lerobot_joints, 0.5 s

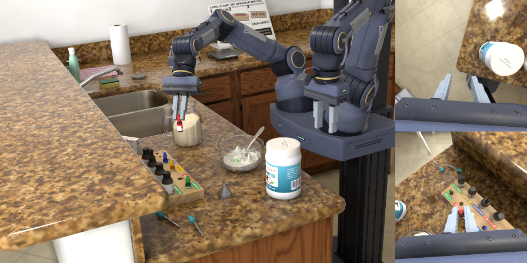R joints -12 59 36 55 -41 54 -9, 649 110 211, 35 45 -82, 78 -63 -1, 11. L joints 21 8 -7 85 -17 77 -16, 381 468 237, 0 0 -100, 17 -99 0, 38. Torso joints 584. Base. Camera 1148 1483 732, -35 -86 -37, -91 40 -7
{"right_j1.pos": -11.6, "right_j2.pos": 58.9, "right_j3.pos": 36.4, "right_j4.pos": 54.6, "right_j5.pos": -41.1, "right_j6.pos": 54.2, "right_j7.pos": -9.2, "right_grip.pos": 10, "left_j1.pos": 21.3, "left_j2.pos": 8.2, "left_j3.pos": -7.4, "left_j4.pos": 85.1, "left_j5.pos": -16.9, "left_j6.pos": 77.3, "left_j7.pos": -16.4, "left_grip.pos": 35, "t1.pos": 583.7, "forward.pos": 0.0, "left.pos": 0.0, "turn_left.pos": 0.0}

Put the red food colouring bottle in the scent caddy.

{"right_j1.pos": -14.7, "right_j2.pos": 72.8, "right_j3.pos": 31.6, "right_j4.pos": 46.5, "right_j5.pos": -43.3, "right_j6.pos": 45.9, "right_j7.pos": -8.4, "right_grip.pos": 0, "left_j1.pos": 21.3, "left_j2.pos": 8.1, "left_j3.pos": -7.4, "left_j4.pos": 85.1, "left_j5.pos": -16.8, "left_j6.pos": 77.3, "left_j7.pos": -16.4, "left_grip.pos": 35, "t1.pos": 583.7, "forward.pos": 0.0, "left.pos": 0.3, "turn_left.pos": 0.0}
